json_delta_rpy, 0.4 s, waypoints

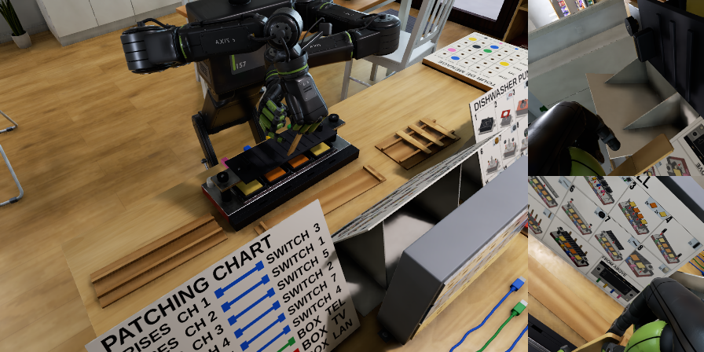R 524 -93 257, -31 -4 -95, 93 18 -32, 0, tips 14 38 124, 16 52 126, 7 45 63, -10 43 56, -22 41 51. L 480 -99 214, 94 14 -31, -14 99 0, 23, tips 15 -20 124, 15 -73 125, 6 -43 74, -10 -42 64, -22 -40 58. Base. Camera 1064 -454 767, -63 30 -71, 47 88 -5

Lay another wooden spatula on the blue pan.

{"right": {"position": {"x": 6.2, "y": -23.5, "z": -19.6}, "rotation": {"roll": 1.8, "pitch": 1.8, "yaw": -1.0}, "thumb": {"thumb_x": 2.7, "thumb_y": 12.8, "thumb_z": -4.5}, "index": {"index_x": 2.1, "index_y": -13.1, "index_z": -5.2}, "middle": {"middle_x": 0.0, "middle_y": 0.0, "middle_z": -0.1}, "ring": {"ring_x": -0.1, "ring_y": 0.2, "ring_z": 0.0}, "little": {"little_x": 0.4, "little_y": 0.0, "little_z": -0.1}}, "left": {"position": {"x": -21.0, "y": 56.1, "z": -12.7}, "rotation": {"roll": -1.2, "pitch": 10.1, "yaw": -0.6}, "thumb": {"thumb_x": -0.4, "thumb_y": 0.4, "thumb_z": 0.0}, "index": {"index_x": -0.1, "index_y": 0.2, "index_z": 0.0}, "middle": {"middle_x": -0.1, "middle_y": -0.1, "middle_z": 0.2}, "ring": {"ring_x": 0.0, "ring_y": 1.3, "ring_z": 2.0}, "little": {"little_x": 0.0, "little_y": 1.0, "little_z": 1.0}}, "base": {"forward": 0.0, "left": 0.1, "turn_left": 0.0}}
